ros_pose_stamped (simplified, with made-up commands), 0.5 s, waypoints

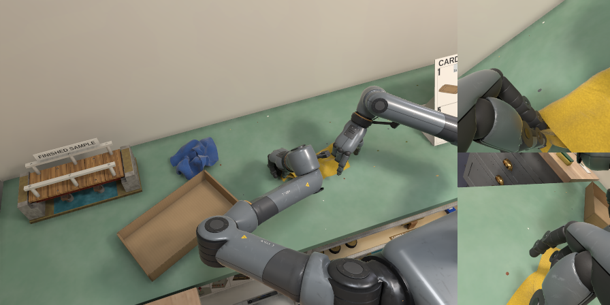R 508 -114 56, -1 -1 -100, -33 94 0, 61, tips 17 -8 123, 28 96 125, 6 44 75, -13 40 67. L 575 81 27, 0 0 -100, -99 -12 0, 0, tips 16 -38 125, 24 -52 125, 6 -51 126, -13 -48 121. Camera -50 464 1027, 60 -19 -77, -38 -92 -7
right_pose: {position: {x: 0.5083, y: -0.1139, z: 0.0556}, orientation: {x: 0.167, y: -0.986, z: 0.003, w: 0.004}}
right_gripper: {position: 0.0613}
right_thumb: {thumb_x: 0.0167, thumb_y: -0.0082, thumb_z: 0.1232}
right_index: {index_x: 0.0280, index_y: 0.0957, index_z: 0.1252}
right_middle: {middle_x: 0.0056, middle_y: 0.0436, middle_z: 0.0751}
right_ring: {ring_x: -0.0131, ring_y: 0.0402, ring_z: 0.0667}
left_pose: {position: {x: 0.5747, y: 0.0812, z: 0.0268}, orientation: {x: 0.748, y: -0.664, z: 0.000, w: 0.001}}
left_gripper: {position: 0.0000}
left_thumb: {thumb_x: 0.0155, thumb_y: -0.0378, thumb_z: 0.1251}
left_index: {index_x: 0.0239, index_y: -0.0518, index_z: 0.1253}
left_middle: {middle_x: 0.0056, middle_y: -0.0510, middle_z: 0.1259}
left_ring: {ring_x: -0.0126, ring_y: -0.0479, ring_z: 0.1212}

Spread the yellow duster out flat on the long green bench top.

right_pose: {position: {x: 0.5168, y: -0.1097, z: 0.0404}, orientation: {x: 0.032, y: -0.999, z: -0.001, w: 0.000}}
right_gripper: {position: 0.0320}
right_thumb: {thumb_x: 0.0168, thumb_y: 0.0128, thumb_z: 0.1239}
right_index: {index_x: 0.0260, index_y: 0.0745, index_z: 0.1252}
right_middle: {middle_x: 0.0056, middle_y: 0.0436, middle_z: 0.0750}
right_ring: {ring_x: -0.0130, ring_y: 0.0402, ring_z: 0.0665}
left_pose: {position: {x: 0.5745, y: 0.0810, z: 0.0274}, orientation: {x: 0.751, y: -0.661, z: 0.000, w: 0.001}}
left_thumb: {thumb_x: 0.0189, thumb_y: -0.0600, thumb_z: 0.1170}
left_index: {index_x: 0.0228, index_y: -0.0408, index_z: 0.1209}
left_middle: {middle_x: 0.0056, middle_y: -0.0432, middle_z: 0.1218}
left_ring: {ring_x: -0.0131, ring_y: -0.0483, ring_z: 0.1211}
